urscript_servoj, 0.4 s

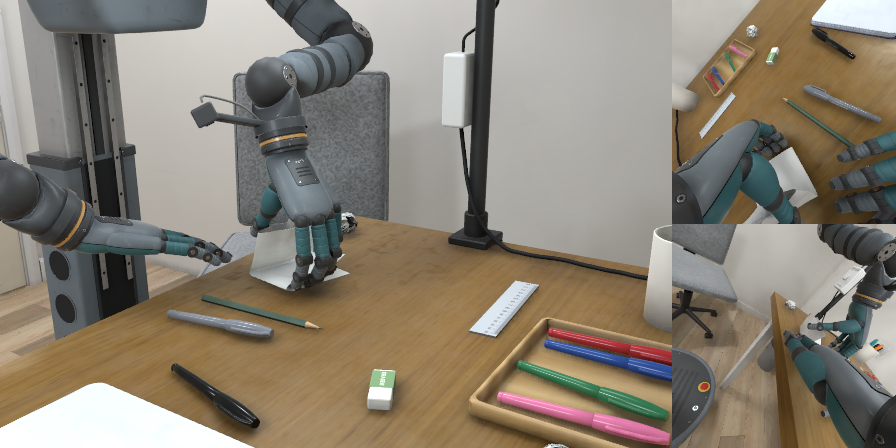R joints -33 49 -13 109 -87 38 96, 221 -160 734, 8 21 -97, 34 91 23, 28, tips 55 104 74, 27 144 97, 4 150 106, -18 144 97, -40 123 85. L joints 46 15 -86 97 29 -77 69, 346 -53 771, -28 3 -96, -92 26 28, 95, tips 8 26 116, 21 -84 126, 4 -84 125, -12 -85 122, -28 -87 110. Torso joints 754. Camera 869 -703 1085, -54 79 -30, 83 56 -2
servoj([-0.5712, 0.8573, -0.2311, 1.9005, -1.5204, 0.6624, 1.6674]) # right
rq_move(180) # right
set_thumb([0.055, 0.104, 0.074]) # right
set_index([0.027, 0.144, 0.097]) # right
set_middle([0.004, 0.150, 0.106]) # right
set_ring([-0.018, 0.144, 0.097]) # right
set_little([-0.040, 0.123, 0.085]) # right
servoj([0.8071, 0.2556, -1.4972, 1.6895, 0.4998, -1.3470, 1.2093]) # left
rq_move(2) # left
set_thumb([0.008, 0.026, 0.116]) # left
set_index([0.021, -0.084, 0.126]) # left
set_middle([0.004, -0.084, 0.125]) # left
set_ring([-0.012, -0.085, 0.122]) # left
set_little([-0.028, -0.087, 0.110]) # left
set_torso([0.754])

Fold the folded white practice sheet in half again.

set_thumb([0.056, 0.104, 0.074]) # right
set_index([0.027, 0.143, 0.097]) # right
set_middle([0.004, 0.153, 0.102]) # right
set_ring([-0.018, 0.145, 0.097]) # right
servoj([0.8016, 0.2453, -1.5030, 1.6578, 0.5048, -1.3330, 1.1924]) # left
rq_move(1) # left
set_thumb([0.008, 0.028, 0.115]) # left
set_ring([-0.012, -0.084, 0.122]) # left
